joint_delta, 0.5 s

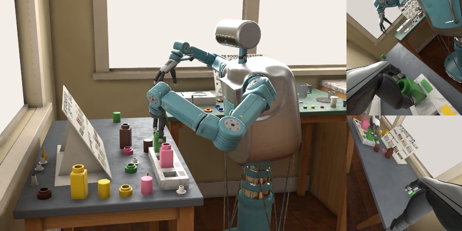R joints 105 94 -68 130 -79 73 -171, 399 -336 182, 0 0 -100, 87 50 0, 96, tips 15 -12 123, 21 106 124, 4 106 125. L joints 68 51 -40 101 101 -90 -44, 484 229 92, 0 0 -100, -5 100 0, 38, tips 15 -17 125, 22 -70 126, 4 -71 126. Torso joints 230. Base. Camera 605 1711 588, -11 -96 -26, -99 11 1

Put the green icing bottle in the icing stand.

L504496499494504492490507t500504500i500496500m500496500
